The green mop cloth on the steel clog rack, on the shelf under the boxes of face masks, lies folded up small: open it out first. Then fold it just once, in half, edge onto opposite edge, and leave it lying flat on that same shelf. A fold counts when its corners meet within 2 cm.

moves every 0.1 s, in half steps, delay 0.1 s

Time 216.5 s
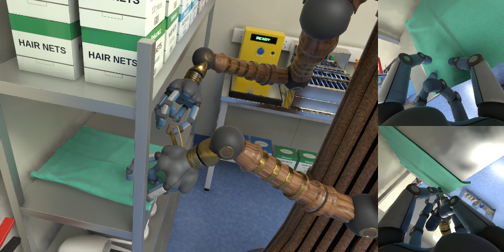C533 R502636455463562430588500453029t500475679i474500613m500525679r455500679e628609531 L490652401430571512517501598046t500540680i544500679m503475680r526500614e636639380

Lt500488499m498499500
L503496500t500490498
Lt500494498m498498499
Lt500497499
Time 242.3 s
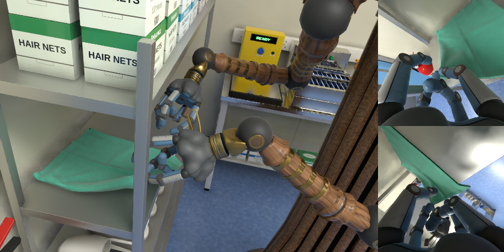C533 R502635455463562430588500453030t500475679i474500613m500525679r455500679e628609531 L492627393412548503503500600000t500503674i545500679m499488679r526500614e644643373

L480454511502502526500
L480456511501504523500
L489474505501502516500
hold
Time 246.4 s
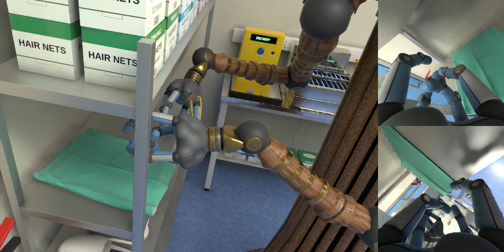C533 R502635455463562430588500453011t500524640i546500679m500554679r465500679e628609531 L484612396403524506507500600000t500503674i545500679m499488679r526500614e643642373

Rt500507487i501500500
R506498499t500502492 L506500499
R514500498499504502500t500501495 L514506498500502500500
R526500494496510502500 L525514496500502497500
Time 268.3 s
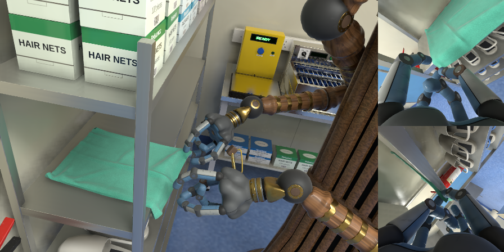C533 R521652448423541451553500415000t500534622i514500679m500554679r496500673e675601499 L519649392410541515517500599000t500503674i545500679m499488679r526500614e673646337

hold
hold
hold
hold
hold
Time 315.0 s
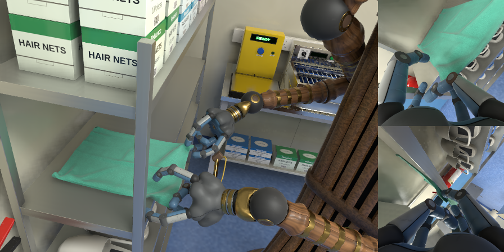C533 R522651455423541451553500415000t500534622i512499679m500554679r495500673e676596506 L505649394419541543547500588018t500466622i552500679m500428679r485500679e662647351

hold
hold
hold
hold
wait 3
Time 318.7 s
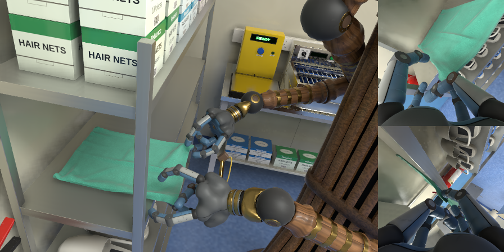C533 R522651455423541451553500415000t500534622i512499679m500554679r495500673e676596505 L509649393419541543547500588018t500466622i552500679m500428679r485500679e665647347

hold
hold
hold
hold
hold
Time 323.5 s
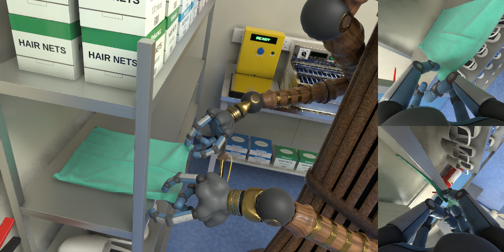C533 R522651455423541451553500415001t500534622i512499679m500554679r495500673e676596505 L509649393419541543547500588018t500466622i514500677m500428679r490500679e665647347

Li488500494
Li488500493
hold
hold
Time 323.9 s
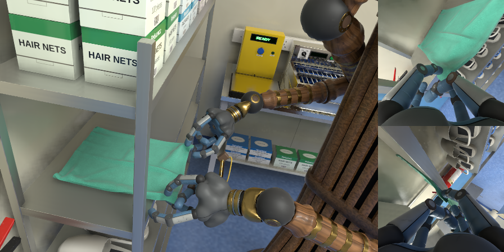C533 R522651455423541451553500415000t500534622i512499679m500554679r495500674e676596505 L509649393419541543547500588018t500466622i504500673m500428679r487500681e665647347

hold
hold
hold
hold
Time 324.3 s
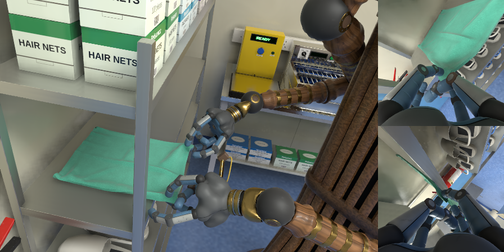C533 R522651455423541451553500415000t500534622i512499679m500554679r495500674e676596505 L509649393419541543547500588018t500466622i502500672m500428679r486500681e665647347

hold
hold
hold
hold
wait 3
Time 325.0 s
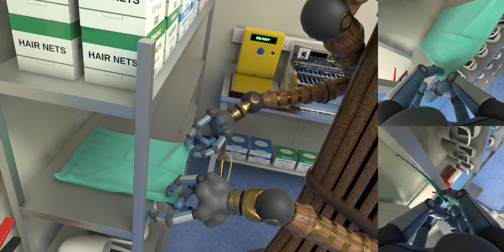C533 R522651455423541451553500415000t500534622i512499679m500554679r495500674e676596505 L509649393419541543547500588018t500466622i502500672m500428679r486500681e665647347

hold
hold
hold
hold
hold
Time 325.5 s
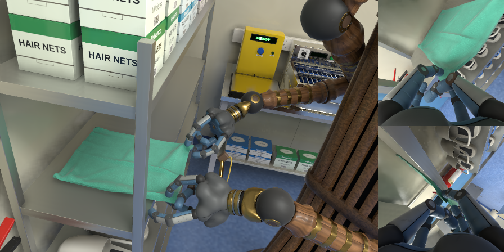C533 R522651455423541451553500415000t500534622i512499679m500554679r495500674e676596505 L509649393419541543547500588018t500466622i502500672m500428679r486500681e665647347

hold
hold
hold
hold
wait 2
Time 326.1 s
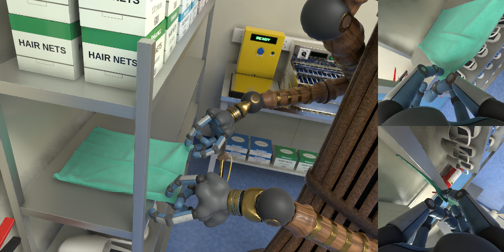C533 R522651455423541451553500415001t500534622i512499679m500554679r495500674e676596505 L509649393419541543547500588018t500466622i502500672m500428679r486500681e665647347

hold
hold
hold
hold
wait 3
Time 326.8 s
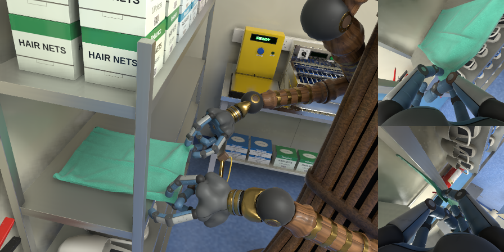C533 R522651455423541451553500415000t500534622i512499679m500554679r495500674e676596505 L509649393419541543547500588018t500466622i502500672m500428679r486500681e665647347

hold
hold
hold
hold
hold
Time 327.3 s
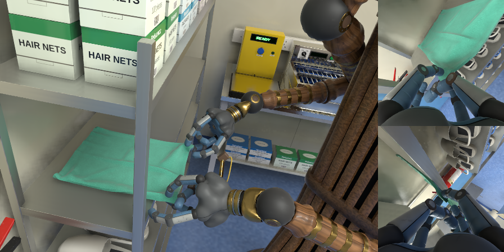C533 R522651455423541451553500415000t500534622i512499679m500554679r495500674e676596505 L509649393419541543547500588018t500466622i502500672m500428679r486500681e665647347

hold
hold
hold
hold
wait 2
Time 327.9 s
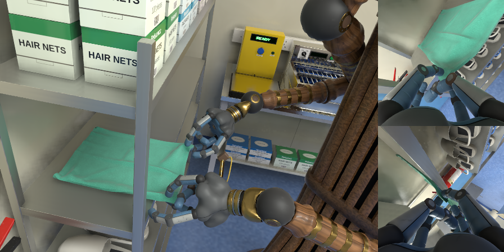C533 R522651455423541451553500415001t500534622i512499679m500554679r495500674e676596505 L509649393419541543547500588018t500466622i502500672m500428679r486500681e665647347

hold
hold
hold
hold
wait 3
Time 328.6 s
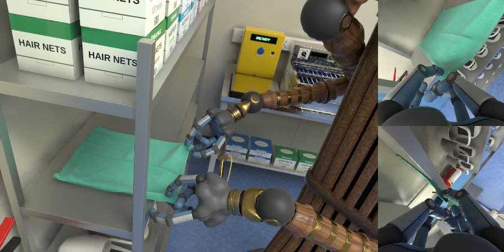C533 R522651455423541451553500415000t500534622i512499679m500554679r495500674e676596505 L509649393419541543547500588018t500466622i502500672m500428679r486500681e665647347

hold
hold
hold
hold
hold
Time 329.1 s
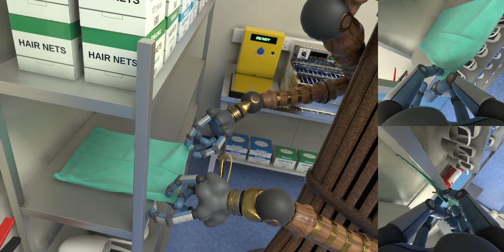C533 R522651455423541451553500415000t500534622i512499679m500554679r495500673e676596505 L509649393419541543547500588018t500466622i502500672m500428679r486500681e665647347

hold
hold
hold
hold
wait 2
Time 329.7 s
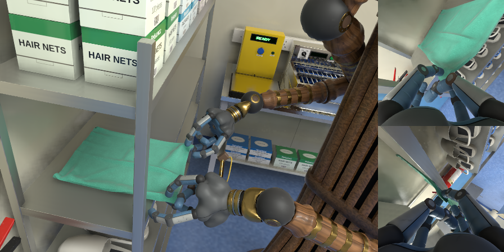C533 R522651455423541451553500415000t500534622i512499679m500554679r495500673e676596505 L509649393419541543547500588018t500466622i502500672m500428679r486500681e665647347

hold
hold
hold
hold
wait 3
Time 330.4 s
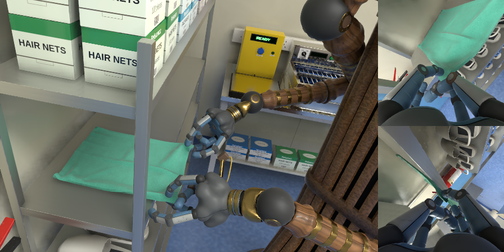C533 R522651455423541451553500415000t500534622i512499679m500554679r495500673e676596505 L509649393419541543547500588018t500466622i502500672m500428679r486500681e665647347

hold
hold
hold
hold
hold
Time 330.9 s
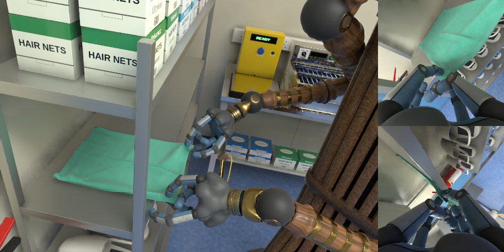C533 R522651455423541451553500415000t500534622i512499679m500554679r495500673e676596505 L509649393419541543547500588018t500466622i502500672m500428679r486500681e665647347

hold
hold
hold
hold
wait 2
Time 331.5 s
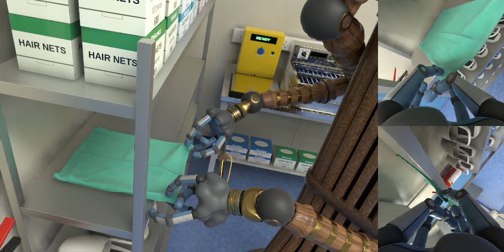C533 R522651455423541451553500415001t500534622i512499679m500554679r495500673e676596505 L509649393419541543547500588018t500466622i502500672m500428679r486500681e665647347

hold
hold
hold
hold
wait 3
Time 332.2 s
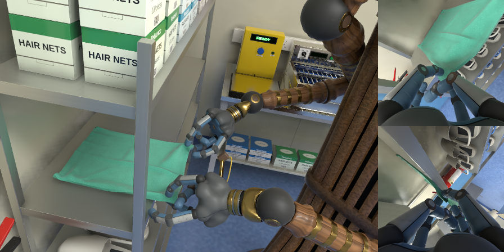C533 R522651455423541451553500415000t500534622i512499679m500554679r495500673e676596505 L509649393419541543547500588018t500466622i502500672m500428679r486500681e665647347

hold
hold
hold
hold
hold
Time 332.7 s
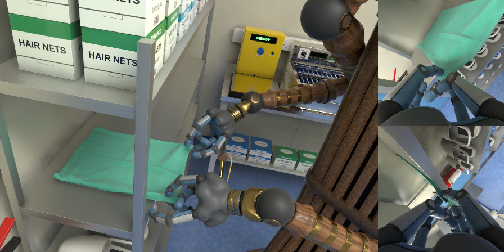C533 R522651455423541451553500415000t500534622i512499679m500554679r495500673e676596505 L509649393419541543547500588018t500466622i502500672m500428679r486500681e665647347

hold
hold
hold
hold
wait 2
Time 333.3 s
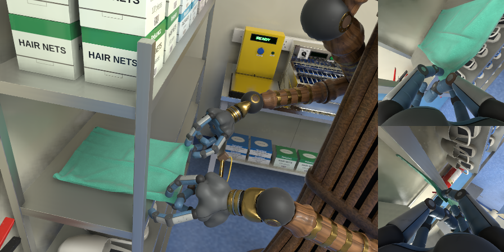C533 R522651455423541451553500415000t500534622i512499679m500554679r495500673e676596505 L509649393419541543547500588018t500466622i502500672m500428679r486500681e665647347

hold
hold
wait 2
R503498502e504502491 L505498503
R507494507e509502484 L510496507500498500500
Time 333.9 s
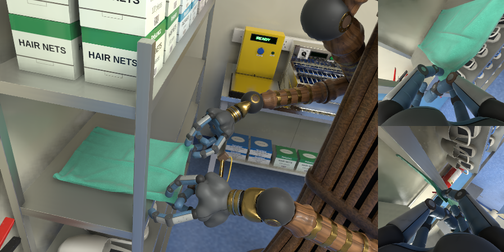C533 R522651455422541452553500415000t500534622i512499679m500554679r495500673e676596505 L509648393419541543547500588018t500466622i502500672m500428679r486500681e665647347

R511492512500498500500e511496488 L515494513502494501500
R515488518e511490491 L519490518502492501500
R517486521500498500500e515494481 L521488522500492503500
R514486522500496500500e517504468 L523490523500492503500
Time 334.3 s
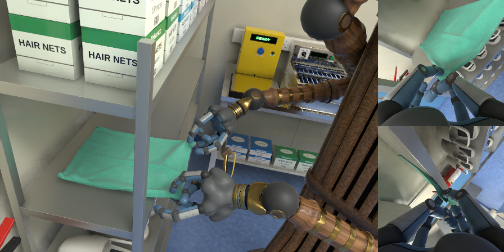C533 R525649459423541451554500416001t500534622i512499679m500554679r495500673e679595501 L512647397417540539542500591018t500466622i502500672m500428679r486500681e668647345

R512488518e513506468 L519492518500492500500
R510490514500498500500e510504475 L514494515500494500500
R509494509e508508479 L509496511
R505496506e505510479 L505496506502498501500
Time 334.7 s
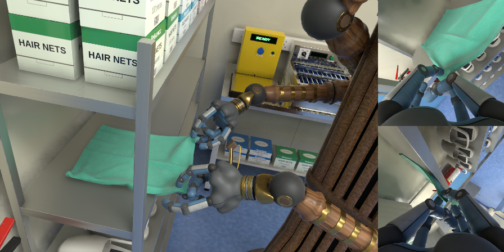C533 R527647462424541449556500417000t500534622i512499679m500554679r495500673e681596496 L515646400415539535538500593018t500466622i502500672m500428679r486500681e670646344

Re502508487
L503498500
hold
hold
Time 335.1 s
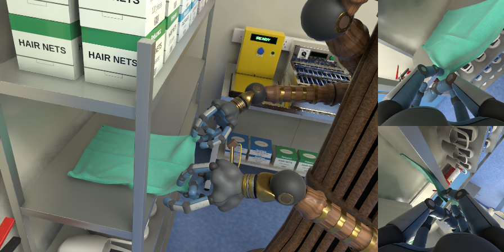C533 R527646463424541449556500417001t500534622i512499679m500554679r495500674e682597493 L516645401415539535537499593018t500466622i502500672m500428679r486500681e670647344

hold
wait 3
R501494498e498496499 L501496498e500494497
R501488498e498488499 L501488498e500486497
R501480498e500480500 L501480498e500478500
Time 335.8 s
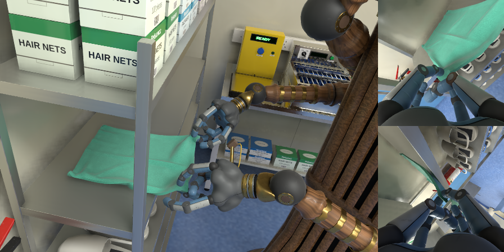C533 R527646463424541449556500417000t500534622i512499679m500554679r495500674e682596493 L516645401415539535537499593018t500466622i502500672m500428679r486500681e670645343

R503472500e500472500 L501472498e500472500
R503464500e500466500 L503464500e500466500
R501458498e500462500 L503458500e500462500
R501452498e499460502 L501454498e499460502
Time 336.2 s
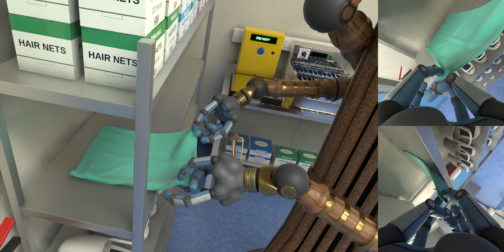C533 R527639463424541449556500417001t500534622i512499679m500554679r495500673e682589493 L516638401415539535537499593018t500466622i502500672m500428679r486500681e670638344

R501450498e500458503 L501450498e498460503
R501456498e499460502 L501456498e499460502
R501458498e500460500 L501458498i495500497e500460500
R501458498e500460500 L501458498e500460500
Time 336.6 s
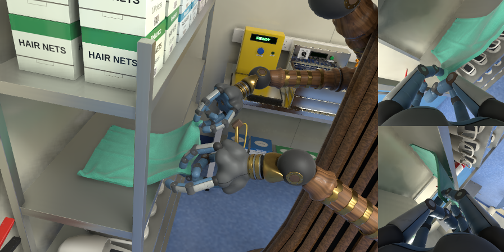C533 R527629463424541449556500417000t500534622i512499679m500554679r495500673e682580494 L516628401415539535537499593018t500466622i502500672m500428679r486500681e670629344

R503458500e500460500 L501458498e500460500
R503462500e500462500 L503462500e500460500
R501460498e500462500 L503460500e500460500
R501460498e498462499 L501462498e500460500
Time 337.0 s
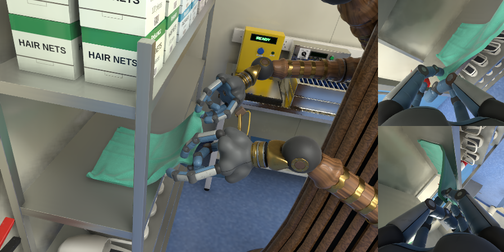C533 R527620463424541449556500417001t500534622i512499679m500554679r495500673e682571494 L516618401415539535537499593018t500466622i502500672m500428679r486500681e670621344

R501462498e500462500 L501462498e500460500
R501460498e500460500 L501460498e500460500
R501458498e500460500 L501458498e500460500
R503460500e500460500 L501460498e500460500
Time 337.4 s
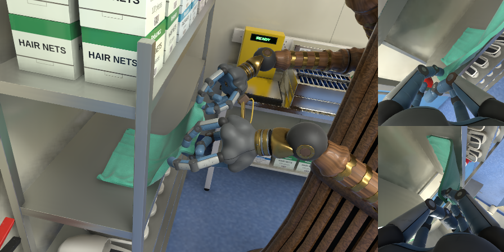C533 R527612463424541449556500417000t500534622i512499679m500554679r495500673e682564494 L516611401415539535537499593018t500466622i502500672m500428679r486500681e670614344

R503458500e500460500 L503460500e500460500
R501458498e500460500 L503460500e500460500
R501460498e500462500 L501460498e500460500
R501462498e498462499 L501462498e500460500
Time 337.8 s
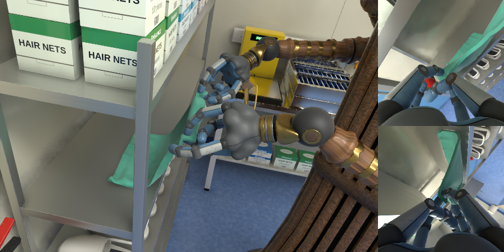C533 R527602463424541449556500417001t500534622i512499679m500554679r495500673e682553494 L516601401415539535537499593018t500466622i502500672m500428679r486500681e670603344

R501460498e500460500 L501460498e500460500
R501456498e500460500 L502456497e500460500
R503458500e500460500 L501458498e500460500
R504460498e500460500 L503460500e500460500
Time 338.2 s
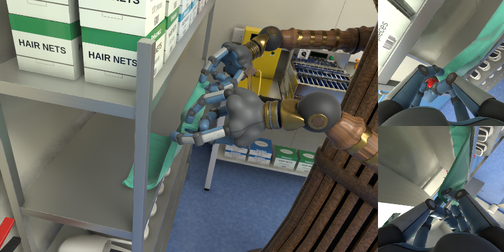C533 R527594463424541449556500417000t500534622i512499679m500554679r495500673e682546494 L516593401415539535537499593018t500466622i502500672m500428679r486500681e670596344

R502460497e500460500 L503460500e500460500
R501458498e500462500 L502460497e500460500
R501460498e500462500 L501460498e500460500
R501460498e500462500 L501460498e500460500
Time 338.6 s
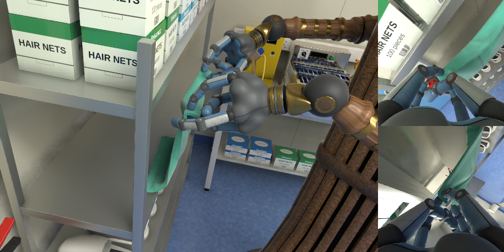C533 R527584463424541449556500417000t500534622i512499679m500554679r495500673e682535494 L516583401415539535537499593018t500466622i502500672m500428679r486500681e670585344

R501460498e500460500 L501460498e500460500
R503460500e500460500 L501460498e500460500
R503460500e500460500 L503460500e501460498
R501460498e500462500 L503460500e501460498
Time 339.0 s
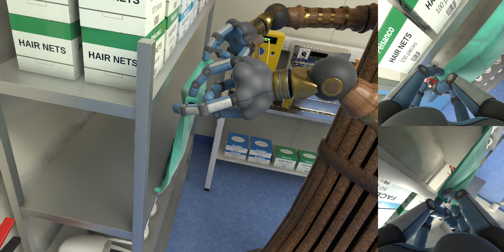C533 R527575463424541449556500417000t500534622i512499679m500554679r495500673e682526494 L516574401415539535537499593018t500466622i502500672m500428679r486500681e670576344

R501462498e498462499 L502462497e501460498
R502468497e498464499 L502468497e502460497
R502476497e498470499 L501478498e502466497
R501484498e498482499 L501484498e501480498
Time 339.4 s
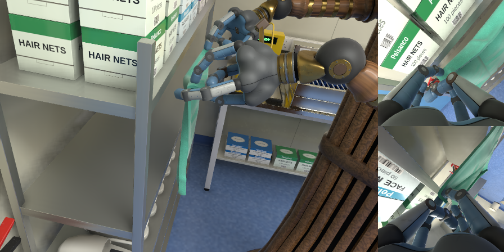C533 R527568463424541449556500417000t500534622i512499679m500554679r495500673e682518493 L516567401415539535537499593018t500466622i502500672m500428679r486500681e670568343

Le500492500
R503496500
hold
hold
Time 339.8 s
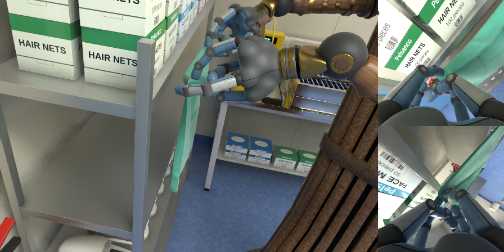C533 R527567463424541449556500417001t500534622i512499679m500554679r495500673e682517493 L516566401415539535537499593018t500466622i502500672m500428679r486500681e670567343

hold
hold
hold
hold
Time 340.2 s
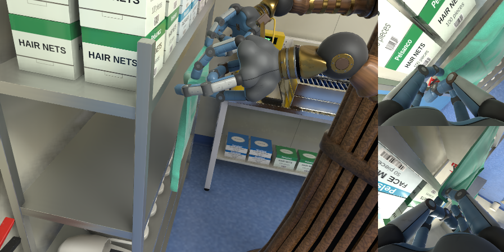C533 R527567463424541449556500417000t500534622i512499679m500554679r495500673e682517493 L516565401415539535537499593018t500466622i502500672m500428679r486500681e670567343

hold
hold
hold
hold
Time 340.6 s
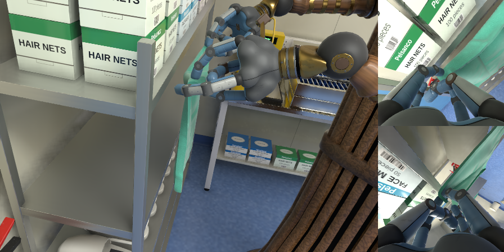C533 R527567463424541449556500417001t500534622i512499679m500554679r495500673e682517493 L516565401415539535537499593018t500466622i502500672m500428679r486500681e670567343

R501498498
hold
hold
hold
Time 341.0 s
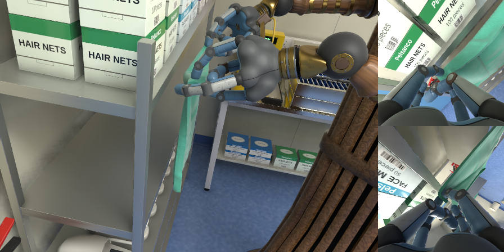C533 R527567463424541449556500417000t500534622i512499679m500554679r495500673e682517493 L516565401415539535537499593018t500466622i502500672m500428679r486500681e670567343

hold
hold
hold
hold
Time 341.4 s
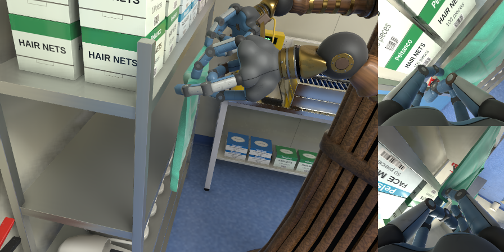C533 R527567463424541449556500417001t500534622i512499679m500554679r495500673e682517493 L516565401415539535537499593018t500466622i502500672m500428679r486500681e670567343

hold
hold
hold
hold
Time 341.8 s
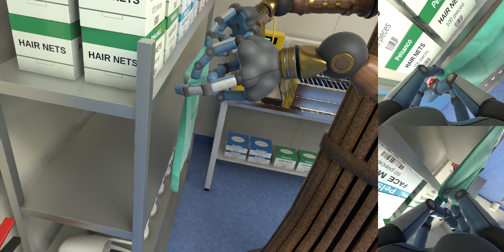C533 R527567463424541449556500417000t500534622i512499679m500554679r495500673e682517493 L516565401415539535537499593018t500466622i502500672m500428679r486500681e670567343

hold
hold
hold
hold
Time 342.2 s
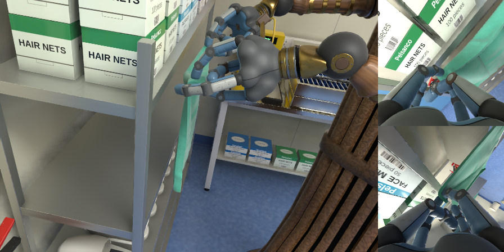C533 R527567463424541449556500417000t500534622i512499679m500554679r495500673e682517493 L516565401415539535537499593018t500466622i502500672m500428679r486500681e670567343

hold
hold
hold
hold
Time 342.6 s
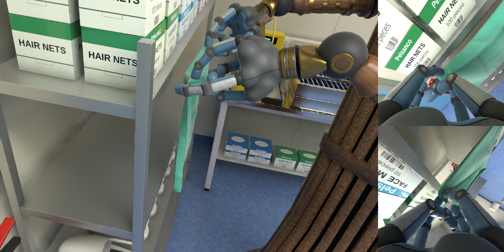C533 R527567463424541449556500417000t500534622i512499679m500554679r495500673e682517493 L516565401415539535537499593018t500466622i502500672m500428679r486500681e670567343

hold
hold
hold
hold
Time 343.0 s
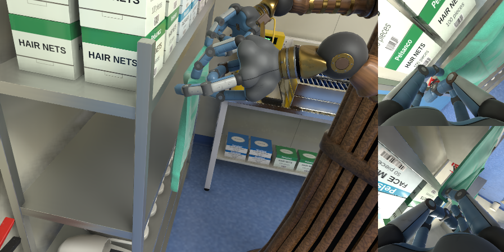C533 R527567463424541449556500417000t500534622i512499679m500554679r495500673e682517493 L516565401415539535537499593018t500466622i502500672m500428679r486500681e670567343

hold
hold
R501504498 L503504500
R501512498e500514500 L503514500e500514500
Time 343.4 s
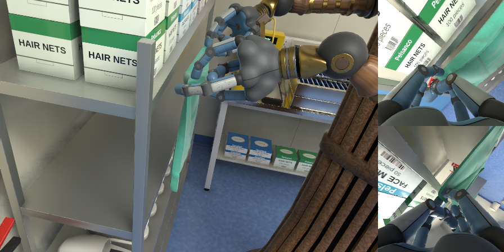C533 R527567463424541449556500417001t500534622i512499679m500554679r495500673e682518493 L516565401415539535537499593018t500466622i502500672m500428679r486500681e670567343

R501522498e500528500 L501524498e499528502
R503532500e502536501 L501532498e499538502
R503542500e500540500 L501540498e500540500
R502550497e498544499 L501550498e504540498
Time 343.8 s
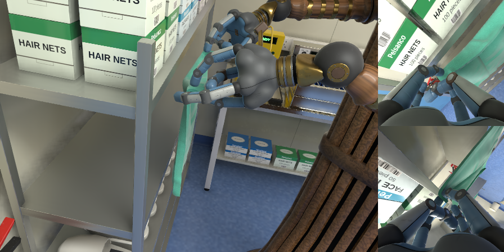C533 R527573463424541449556500417000t500534622i512499679m500554679r495500673e682525493 L516572401415539535537499593018t500466622i502500672m500428679r486500681e670574343

R502548497e498544499 L501548498e504540498
R501540498e500542500 L502542497e501540498
R501538498e500540500 L502538497e500540500
R503538500e500540500 L503538500e500540500
